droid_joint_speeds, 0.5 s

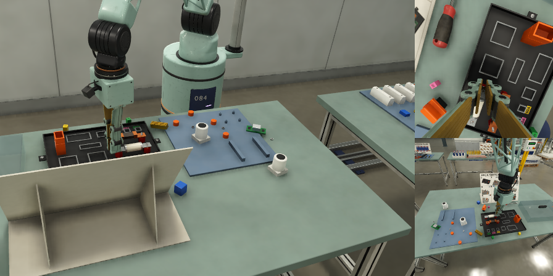R joints 41 38 101 1 41 37, 618 -508 856, 1 0 -100, -98 -20 -1, 9. Torso joints 5. Base. Camera 1671 -719 1617, -74 37 -56, 38 92 10

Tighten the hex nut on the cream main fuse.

[0.01, -0.01, 0.03, 0.01, -0.01, 1.53, 1.00, 0.000, 0.000, 0.000, 0.000]
